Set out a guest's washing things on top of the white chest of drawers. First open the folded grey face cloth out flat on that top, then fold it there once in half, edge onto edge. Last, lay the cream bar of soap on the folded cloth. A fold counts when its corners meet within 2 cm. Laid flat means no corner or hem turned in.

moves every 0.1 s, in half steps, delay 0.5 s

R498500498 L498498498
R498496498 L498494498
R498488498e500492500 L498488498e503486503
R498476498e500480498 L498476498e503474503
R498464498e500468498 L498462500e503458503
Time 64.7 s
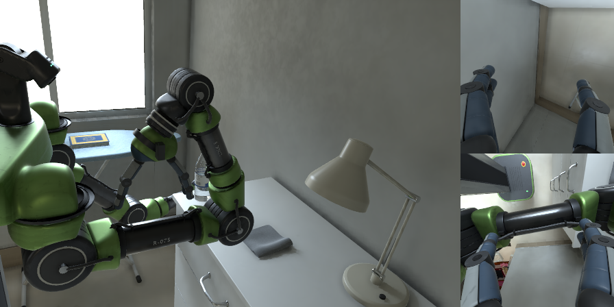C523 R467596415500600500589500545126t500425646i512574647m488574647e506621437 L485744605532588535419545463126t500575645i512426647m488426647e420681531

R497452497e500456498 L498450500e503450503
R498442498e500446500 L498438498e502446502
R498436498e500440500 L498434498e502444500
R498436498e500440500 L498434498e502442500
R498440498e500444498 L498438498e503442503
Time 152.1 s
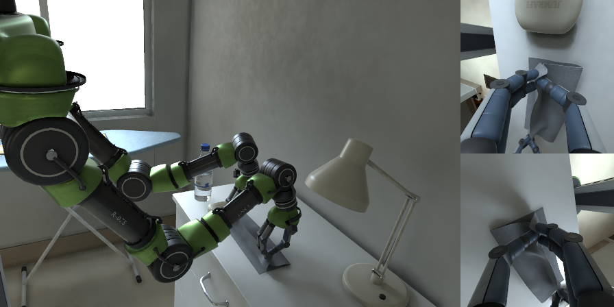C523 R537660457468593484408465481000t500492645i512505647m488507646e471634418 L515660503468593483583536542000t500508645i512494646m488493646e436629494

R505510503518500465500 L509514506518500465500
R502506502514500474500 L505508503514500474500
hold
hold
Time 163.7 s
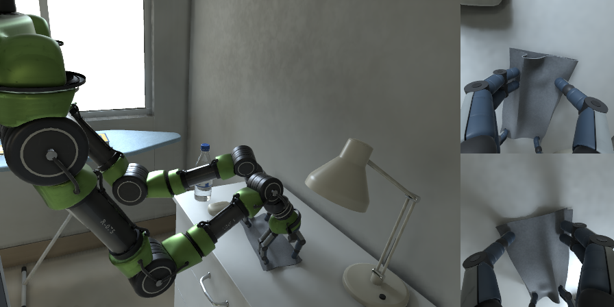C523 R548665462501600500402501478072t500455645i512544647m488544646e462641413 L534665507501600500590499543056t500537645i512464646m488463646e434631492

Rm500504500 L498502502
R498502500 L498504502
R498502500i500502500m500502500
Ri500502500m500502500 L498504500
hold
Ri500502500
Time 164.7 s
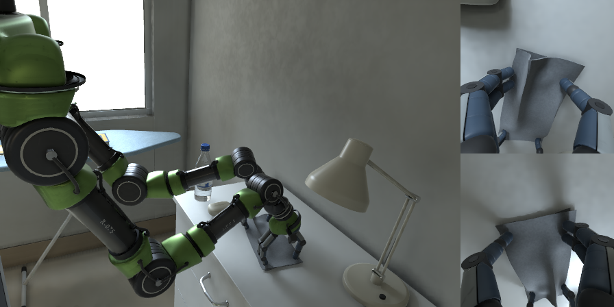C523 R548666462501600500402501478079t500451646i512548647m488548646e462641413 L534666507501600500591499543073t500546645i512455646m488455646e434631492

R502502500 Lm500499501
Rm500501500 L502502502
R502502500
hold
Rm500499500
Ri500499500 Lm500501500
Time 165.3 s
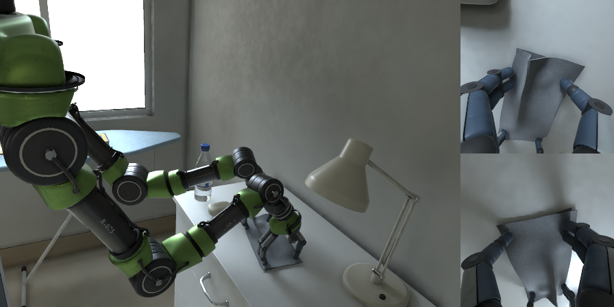C523 R548666462501600500402501478081t500451646i512549647m488549647e463640413 L534666507501600500591499542073t500546645i512455646m488455647e434631492

Rm500498500
hold
Ri500498500m500498500 Lm500502500
Rm500498500
Ri500498500m500497500
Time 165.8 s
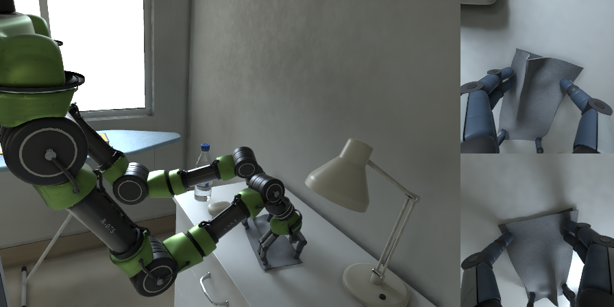C523 R549666462501600500402501478081t500451645i512549646m488549646e463640413 L535666507501600500591499542074t500546645i512455646m488454646e434631492

hold
R498496500t500494500i500504500m500504500 L498494500t500504500i500496500m500498500
R498480500t500486500i500515500m500514500 L498472500
R498464500i500517500m500517500 L496444501m500497500
R496450501i500510500m500511500 L489422504503500497500
R489448504i500502500m500503500 L476408507503498495500
R481450512500496500500i500498500m500498500 L458396513504496491500
R471456520500494500500m500498500 L444384520505494489500
R465460527500490500500 L437376525507494487500
R458466532500490500500 L433374526507492487500
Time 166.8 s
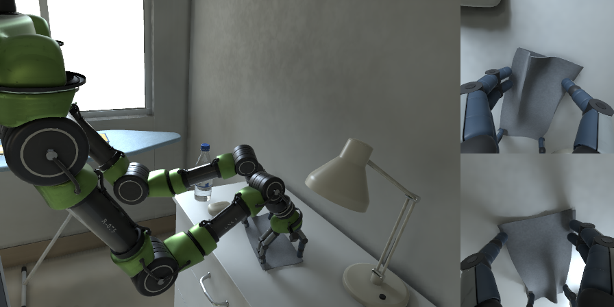C523 R549663462501600500402501478107t500439646i512563647m488563647e464640414 L535661507501600500591499542080t500549645i512452646m488452647e435630492

R455470535500490500500 L431374526507492487500
R454476541500490502500 L429374525507492487500
R452480549500490502500 L424378530507492487500
R448486558500492500500 L418388539505490487500
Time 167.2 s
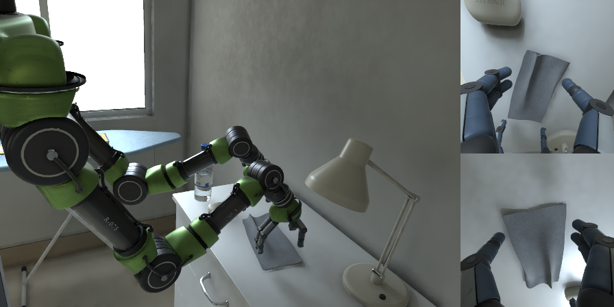C523 R546655464501600500403501476108t500437646i512562647m488562647e464639416 L528644510507600503589492544081t500550645i512452646m488451647e433632492

R444490569500492500500 L405404551503484484500
R439496579500492500500 L395422559502478484500
R439498583500492500500 L385438567502474482500
R438498585500492500500 L382450572502472482500
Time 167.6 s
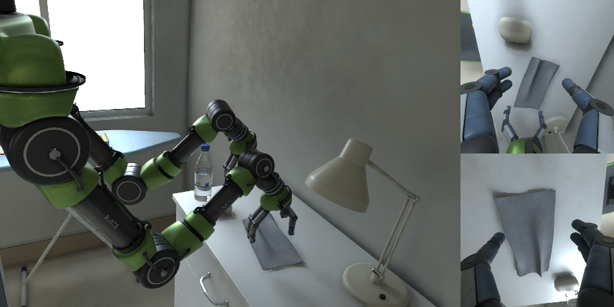C523 R539650471501600500405501470108t500437646i512562647m488562647e463638419 L518623514515599508586483548081t500550645i512452646m488451647e433632494

R438498585502492500500 L379458574500472482500
R438498585502492500500 L380466578500472484500
R438500585500492500500 L383478583497468485500
R440498585500492500500 L388494590494466489500
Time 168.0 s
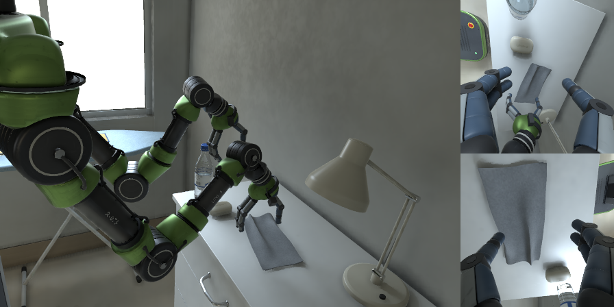C523 R530649482501600500406501466108t500437646i512562647m488562647e460638424 L503608523524597511579474555081t500550645i512452646m488451647e431633498

R440498585500492500500 L393512593490462492500
R439500583502492500500 L396524598487462493500
R439498583502492500500 L401532597487462493500
R442498577500492500500 L408532592489464493500
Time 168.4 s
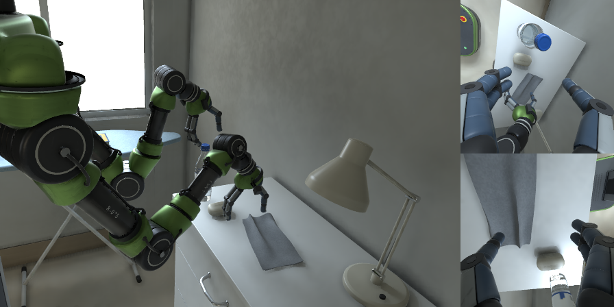C523 R520649497501600500408501461108t500437646i512562647m488562647e457636431 L483601535532593516566466567081t500550645i512452646m488451647e425636506

R450498569 L421528577491468496500
R462498551500496500500 L440520556493476496500
R477498530 L464512531
R489498512502498500500
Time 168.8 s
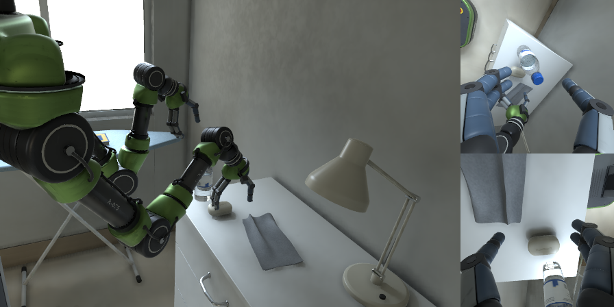C523 R510649511501600500410501457108t500437646i512562647m488562647e454632438 L466603552534593517549467581081t500550645i512452646m488451647e414639514

R496498501 L496500501500498500500
hold
hold
hold
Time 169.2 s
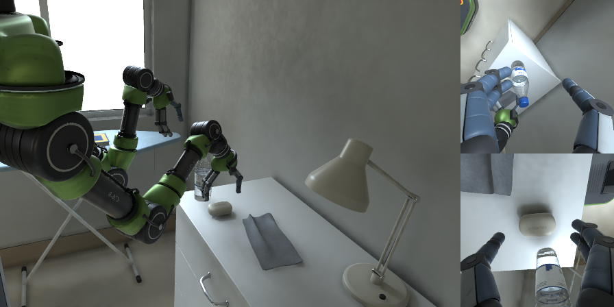C523 R503649523501600499411501454108t500437646i512562647m488562647e452629444 L454607565534592517533471590081t500550645i512452646m488451647e406641517

hold
hold
L501498494
R501498494
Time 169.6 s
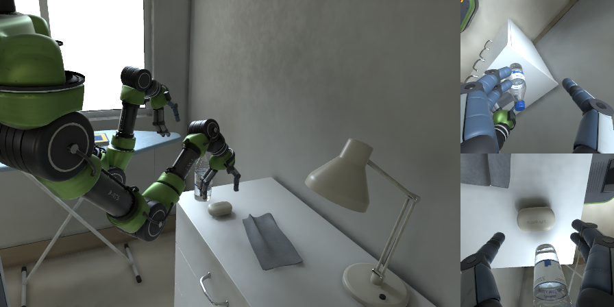C523 R502649524501600500411501454108t500437646i512562647m488562647e452629444 L453608566534592517532472590081t500550645i512452646m488451647e406641517

hold
hold
hold
R498522498
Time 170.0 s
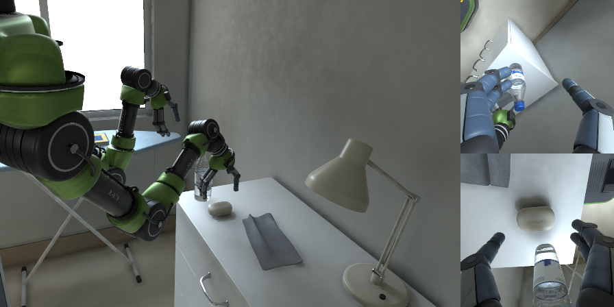C523 R502649524501600500411501454108t500437646i512562647m488562647e452629444 L453608566534592517532472590081t500550645i512452646m488451647e406641517

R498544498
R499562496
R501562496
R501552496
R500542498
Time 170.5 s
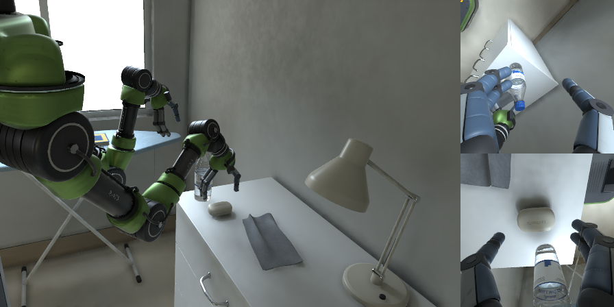C523 R502649523501600500411501454108t500437646i512562647m488562647e452629444 L453608565534592517532472590081t500550645i512452646m488451647e406641517

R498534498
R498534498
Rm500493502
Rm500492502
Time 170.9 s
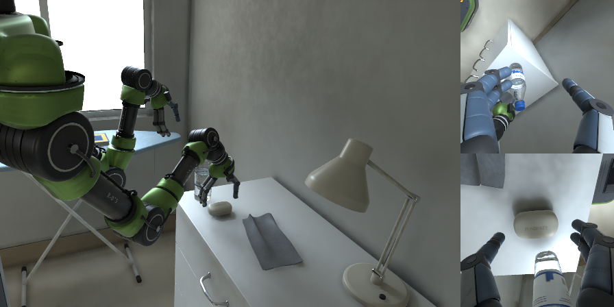C523 R502659523501600500411501454108t500437646i512562647m488562647e451632441 L453608565534592517532472590081t500550645i512452646m488451647e406641517

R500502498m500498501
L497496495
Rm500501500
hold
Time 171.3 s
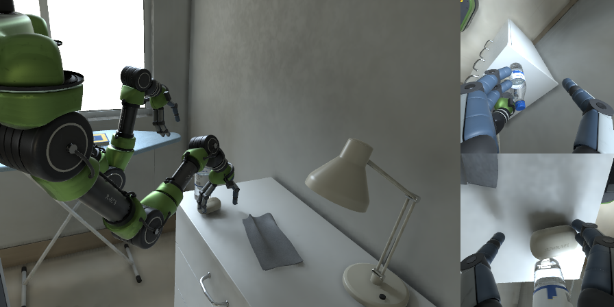C523 R502664523500600500411500454109t500437646i512562647m488566646e450632440 L453608565534592517532471590081t500550645i512452646m488451647e406641517

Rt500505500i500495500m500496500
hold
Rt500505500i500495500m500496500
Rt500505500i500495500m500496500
